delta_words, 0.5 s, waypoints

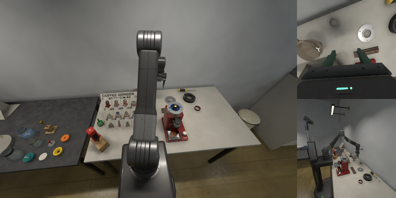R 93 611 748, 1 100 2, 99 0 -12, 69. Base. Camera 817, 0 73 69, 100 0 0

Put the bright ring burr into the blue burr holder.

R left 39 down 104 away 88 tipaway 1 ccw 12 B500500500
